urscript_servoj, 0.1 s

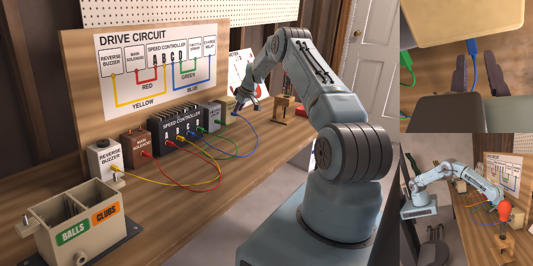R joints 44 62 4 61 9 46 -69, 638 -448 79, 42 0 -91, 0 -100 0, 24. Torso joints 532. Camera -63 600 523, 60 -69 -41, -75 -66 0
servoj([0.7661, 1.0852, 0.0706, 1.0683, 0.1530, 0.8041, -1.2029])
rq_move(170)
set_torso([0.532])

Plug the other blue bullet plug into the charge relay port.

servoj([0.8030, 0.9690, 0.0860, 1.1964, 0.1545, 0.7991, -1.2257])
rq_move(135)
